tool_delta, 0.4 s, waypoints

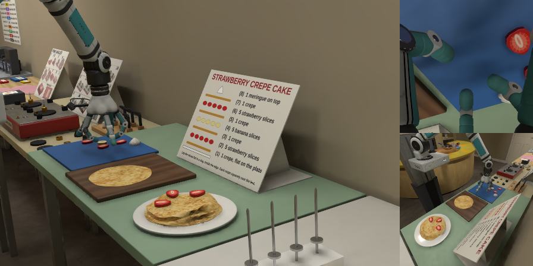R -339 484 1784, 0 100 -1, 76 0 65, 52, tips 0 -33 135, 108 -35 134, 20 27 135, -20 28 135, -113 -37 129. Base. Camera 544, -2 26 97, 100 6 0

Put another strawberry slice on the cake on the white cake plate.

R656522514500501500501t500500500i503499497m500500500r501499500l500500501
